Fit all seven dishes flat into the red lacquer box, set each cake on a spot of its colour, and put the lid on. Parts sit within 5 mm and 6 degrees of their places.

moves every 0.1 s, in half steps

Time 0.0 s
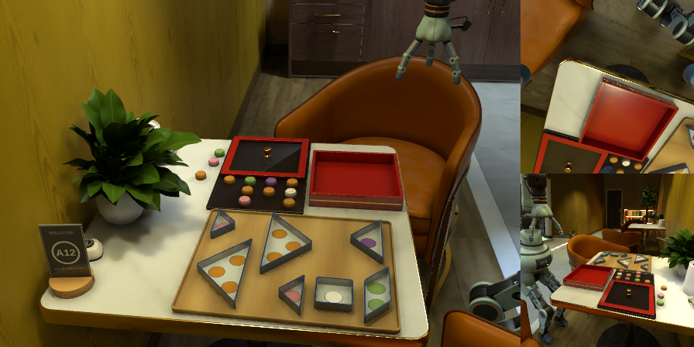C530 R610627596500600499473499404142t500418647i571541647m429541647e661528537

hold
B504500500
B516500500
B531500500
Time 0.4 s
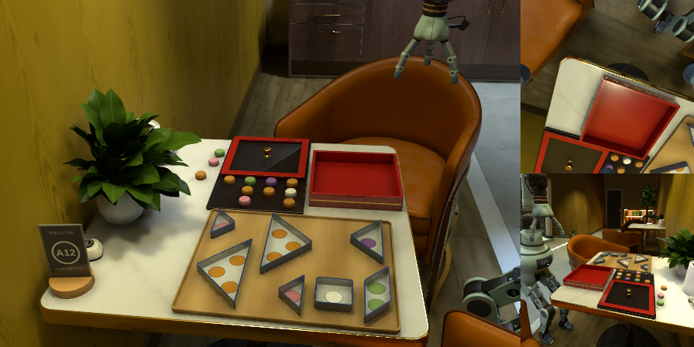C530 R607627597499600500473499404142t500418647i571541647m429541647e659528538

B545500499
B554500499
B557500499
B556500499
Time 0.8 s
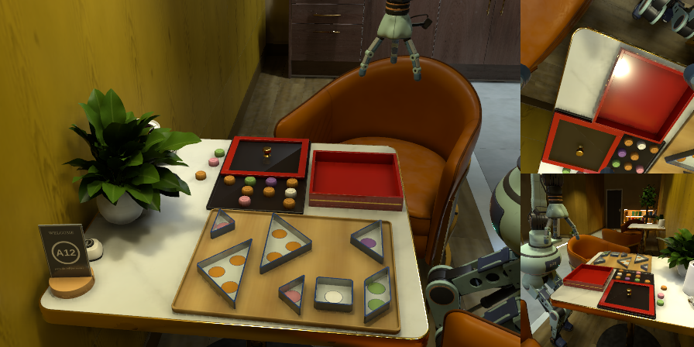C530 R583627604500600500473499404142t500418647i571541647m429541647e638528544

B549500499
B539500500
B526500500
B510500500
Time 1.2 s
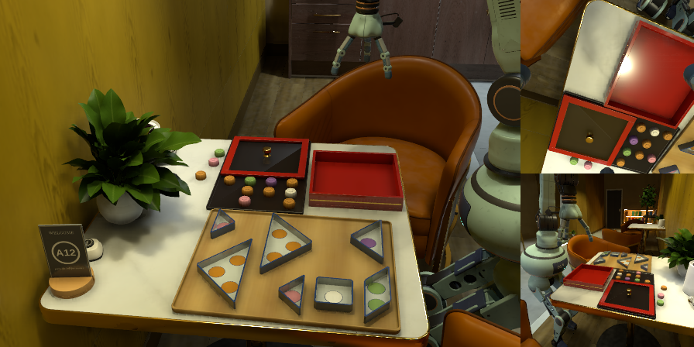C530 R568628608500600499473499404142t500418647i571541647m429541647e621528549

hold
hold
R500502486500504500500 B501500500
R495508473500508500500
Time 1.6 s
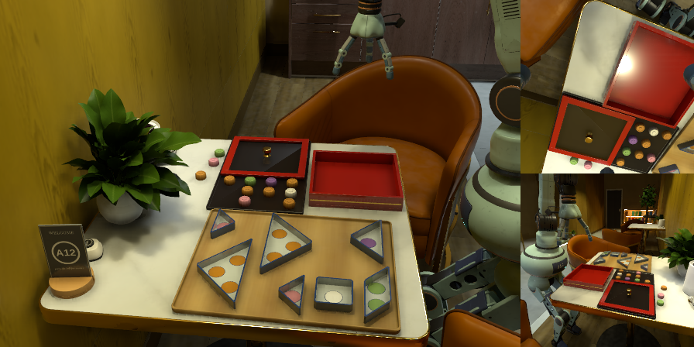C530 R569628606500600500471500404142t500418647i571541647m429541647e621528548

R495510459500514500500
R498512443500520500500
R499516425500524500500
R496524416500526500500
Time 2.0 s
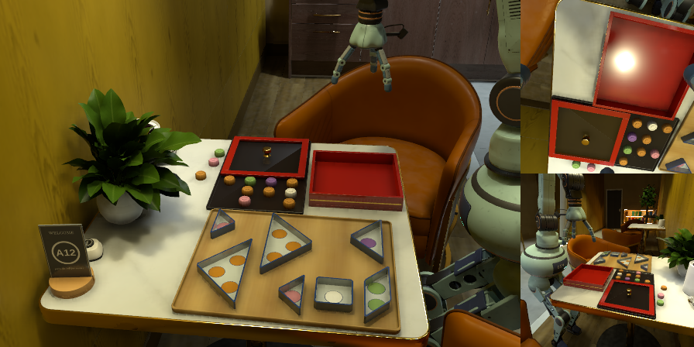C530 R568631592500600500456500410142t500418647i571541647m429541647e624527543

R497524414498528500500
R497524414498530500500
R497524412498530502500
R497522410498530502500
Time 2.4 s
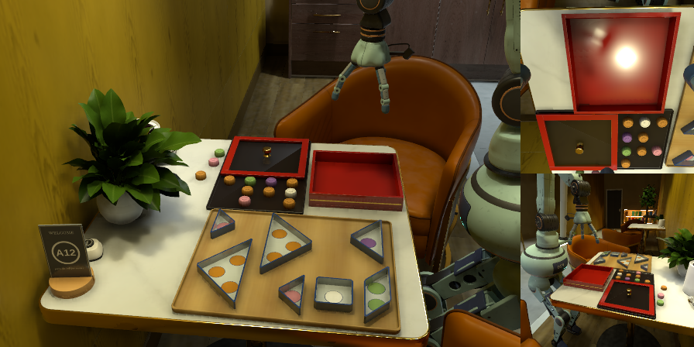C530 R567636573500600500438500422142t500418647i571541647m429541647e629525538

R497522410498530500500
R497524410498528500500
R496524410498528500500
R495520412498528502500
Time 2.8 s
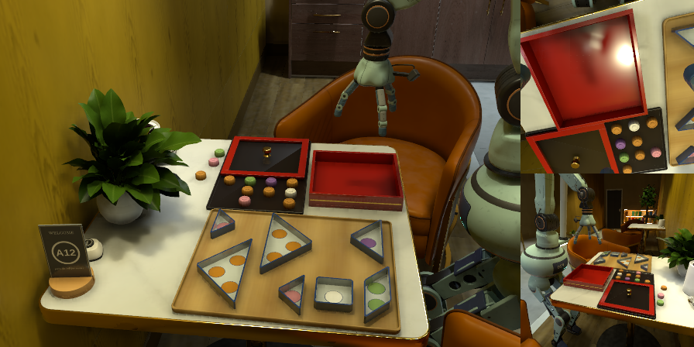C530 R566641554500600500422500437142t500418647i571541647m429541647e632525537

R495518422498526502500
R497516435498522500500
R496512451498516500500
R498508465498510502500
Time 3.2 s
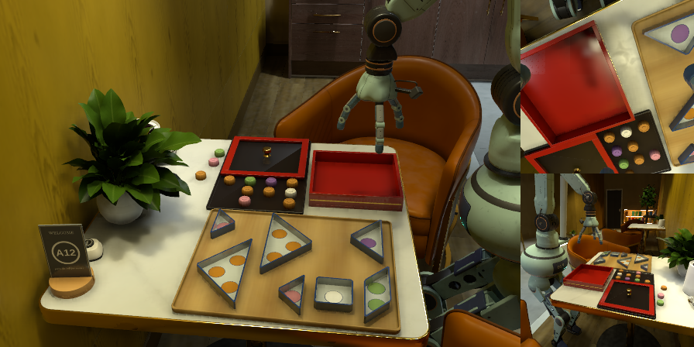C530 R566644542500600500414500449142t500418647i571541647m429541647e631525538

R499504484
R499500496498502500500
hold
R500500500500500500500
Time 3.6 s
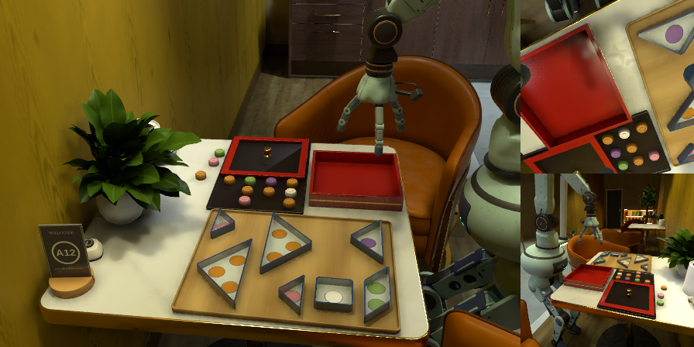C530 R565645540500600500413499451142t500418647i571541647m429541647e631525538

hold
hold
R500508490500504500500t500505500i495497500m505497500
R501518480500510500500t500512500i490494500m510494500
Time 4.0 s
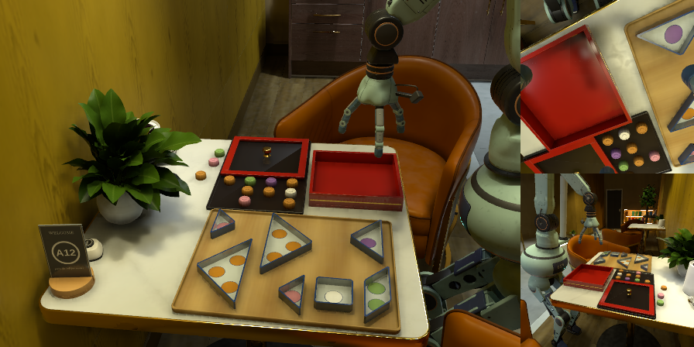C530 R566646538500600500412499453140t500422647i567539647m433539647e631525538

R504526466500516500500t500511500i490494500m510494500
R506532454500520500500t500509499i491495499m509495499
R508540444500526500500t500506500i491495500m509495500
R507546436500530500500t500505500i490495500m510495500
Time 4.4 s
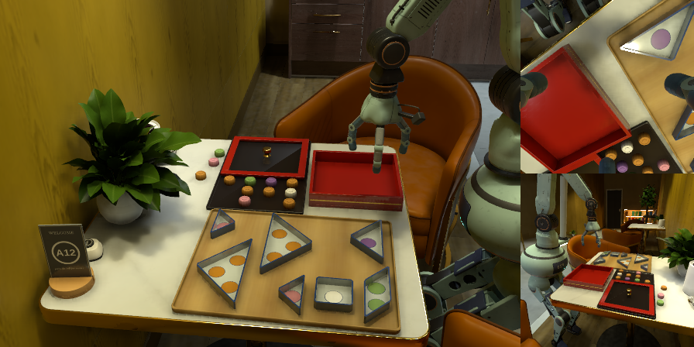C530 R567653528500600501405500468112t500434647i555532647m445531647e625526537

R508550430498532500500t500506500i490494500m510494500
R509554428498534502500t500507500i490494500m510494500
R508554430498532502500t500508500i490494500m510494500
R508554430498532500500t500508500i490494500m510494500
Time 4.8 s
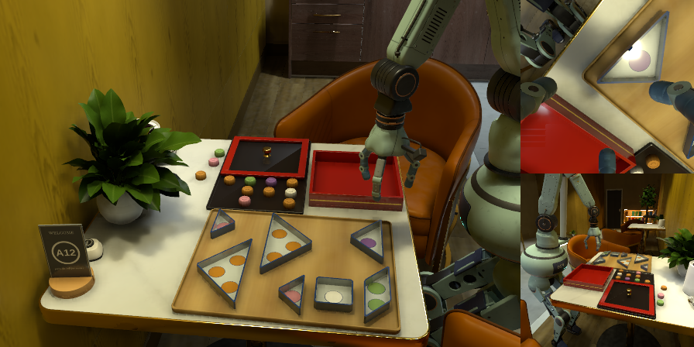C530 R568665513500600501400500492087t500443647i542524647m458524647e614529533

R504548440498528500500t500508500i490494500m510494500
R503538450498524500500t500509500i490494500m510494500
R503528462498518502500t500509500i489494500m511494500
R503518474498512502500t500511500i489494500m511494500
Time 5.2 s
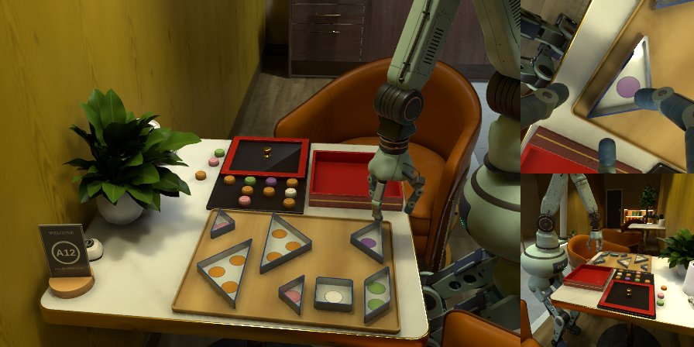C530 R569673503499600500400499509060t500454647i530517647m470517647e604533526

R502510486t500512500i489494500m511494500
Rt500512500i495497500m505497500
R500500500500500500500t500512500i496498500m504498500
Rt500509500
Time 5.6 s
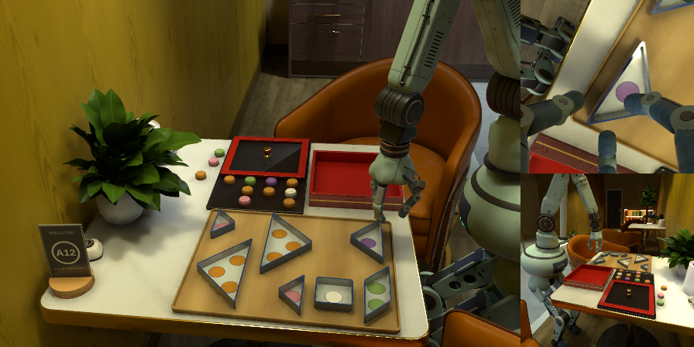C530 R569674502500600500401500511038t500470647i522513647m478513647e603534525

Rt500505498i490494496m510494496
R500502500t500505500i499499500m501499500
R500508500t500506498i493496497m507496497
R498516500t500502501i504502502m496502502
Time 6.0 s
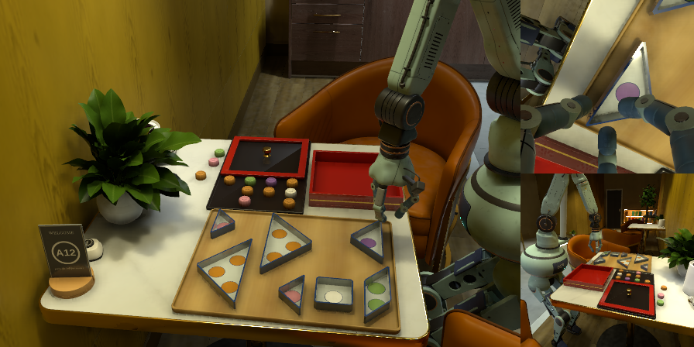C530 R569675502500600500401500510024t500477645i516509645m484509645e602534525

R496526499500502500500i504502501m496502501
R494534501500504500500
R492542501500504500500
R492546499500504500500
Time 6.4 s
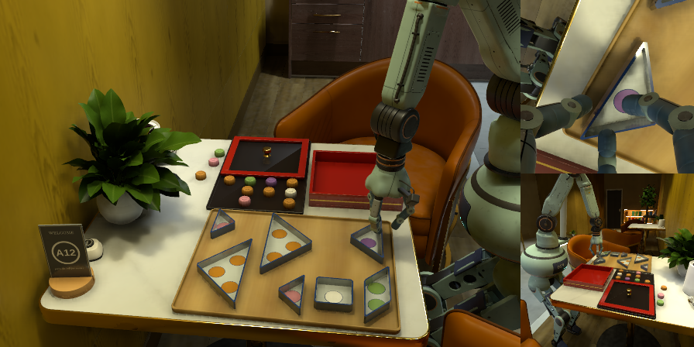C530 R568683502500600500401500513032t500476647i521512647m479512647e595539522

R494542499
R498536500
R500528500
R500520500
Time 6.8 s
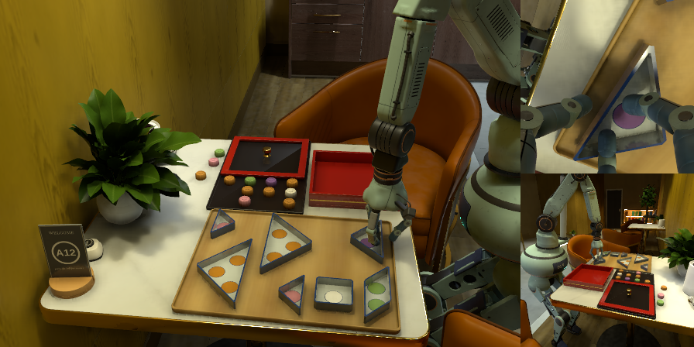C530 R567690501500600500401500514033t500476647i521512647m479512647e588544519

R500514502
R500508502
R500504500
hold
hold
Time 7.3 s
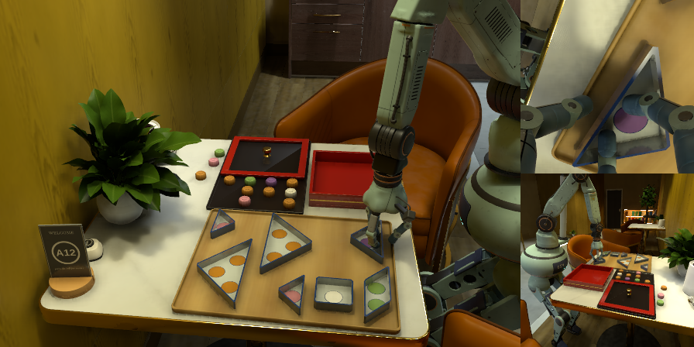C530 R567691502500600500401500514032t500477646i521512647m479512647e587546518

Rt500504500i496498500m504498500
hold
Rt500504500i496498500m504498500
Rt500505500i496498500m504498500
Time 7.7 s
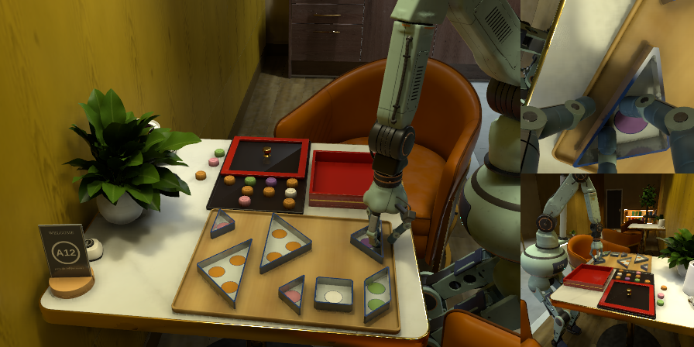C530 R567692502500600500401500514025t500480646i518510647m482510647e586546518

Rt500504500i496498500m504498500
Rt500504500i496497500m504497500
Rt500504500i496497500m504497500
R500500500t500504500i495497500m505497500
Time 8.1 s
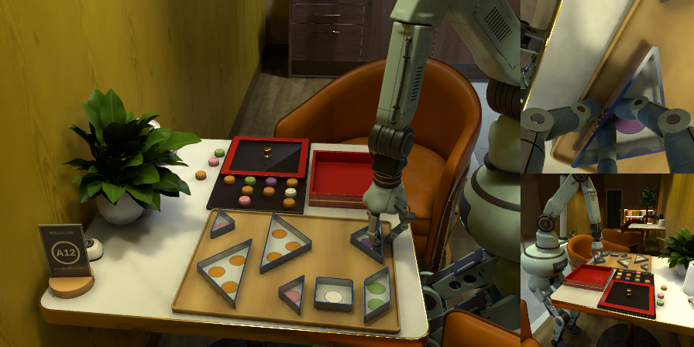C530 R567692502500600500401500514014t500485646i513507647m487507647e586546518

Rt500504500i495498500m505498500
Rt500504500i495497500m505497500
Rt500504500i495497499m505497499
Rt500499500i499499499m505497499
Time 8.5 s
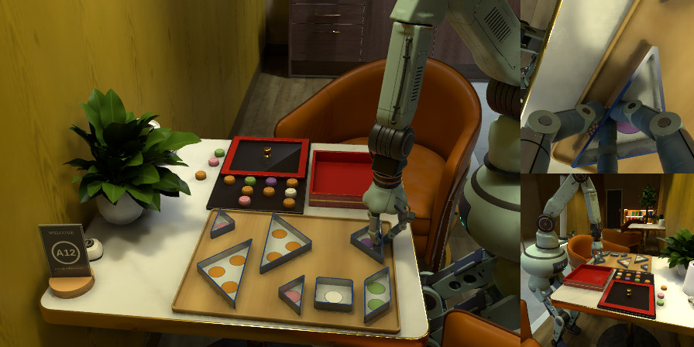C530 R567692502500600500401500514005t500489647i509505647m491505647e586546518

Rt500504498i494496497m506496497
Rt500513492i484490489m515490489
Rt500522487i475485481m523486481
Rt500523485i474484478m525484478
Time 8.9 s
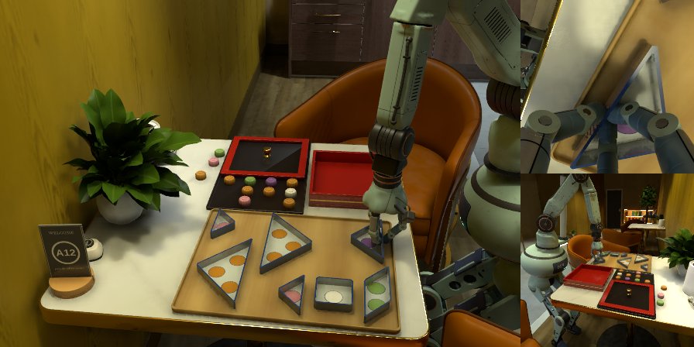C530 R567692502500600500401500514000t500490646i506504646m495504646e586546518

Rt500522486
R500496500m525485478
R500488500t500521487
R500478500
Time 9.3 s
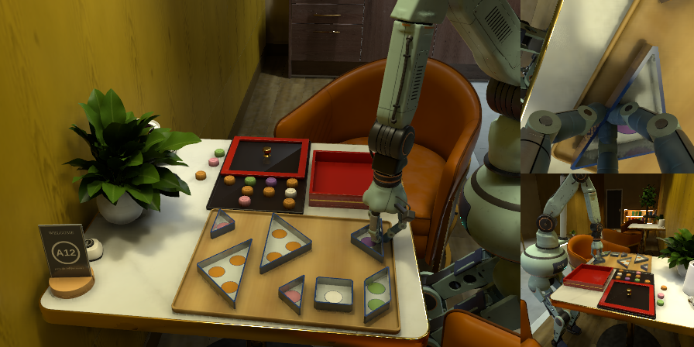C530 R567691502500600500401500513000t500491646i505504645m495504645e587545519

R498470500
R497458504500502500500
R496446510500504500500
R494454532500508500500
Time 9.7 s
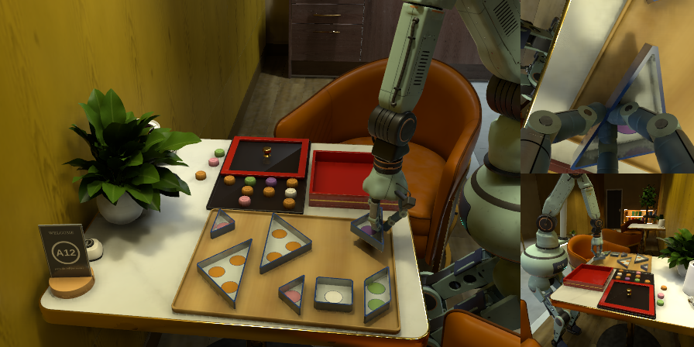C530 R567683502500600500401500514000t500491646i505504645m495504645e595539522

R487472563500516500500
R481486584500520500500
R480496590500522500500
R482498590502524500500
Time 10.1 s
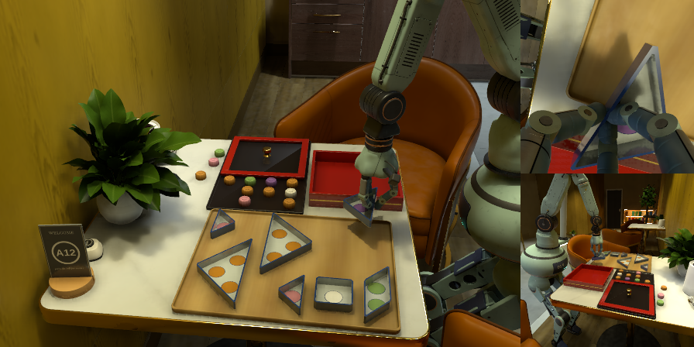C530 R563678519500600499404500528000t500491646i505504645m495504645e598536531

R482498588502524500500
R482500588502524500500
R482500592502524500500
R482500590502524500500
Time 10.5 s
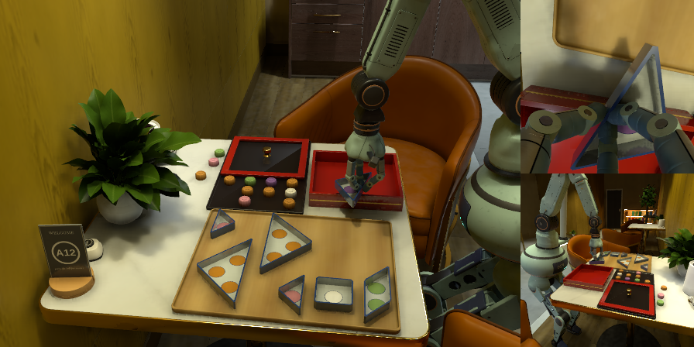C530 R560678536500600499410500543000t500491646i505504645m495504645e598537539

R480502590502524500500
R480502588502522500500
R480500588502522500500
R482500588502524500500
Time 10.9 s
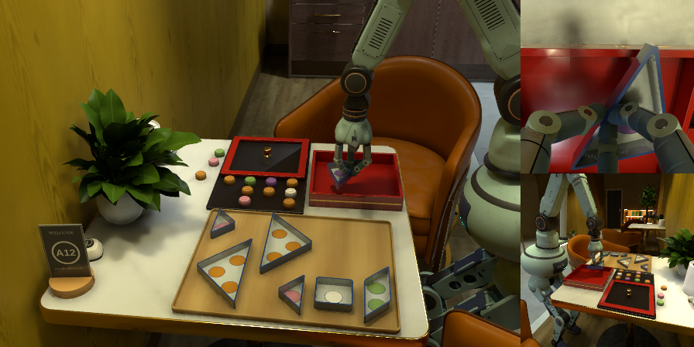C530 R555678557500600500420500560000t500491646i505504645m495504645e596539547

R480502588502524500500
R482502588502524500500
R485502587502522500500
R489504575502520500500
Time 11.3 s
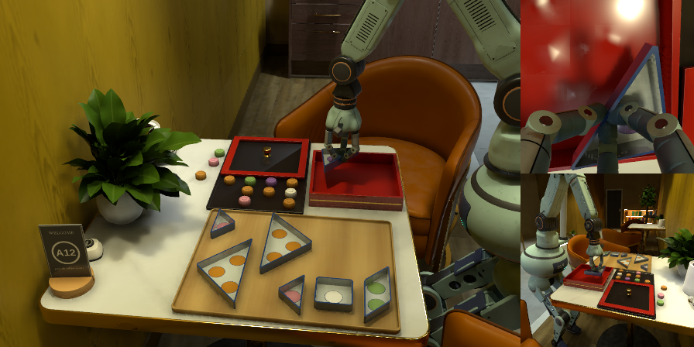C530 R552678574499600500431500572000t500491646i505504645m495504645e594542555

R490508559502516500500
R492512535502510500500
R494514513
R498510502
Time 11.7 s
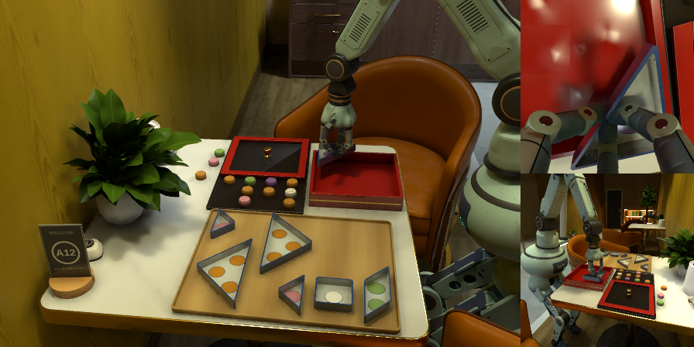C530 R550681585500600500438499579000t500491646i505504645m495504645e591546560

hold
hold
hold
R500504500
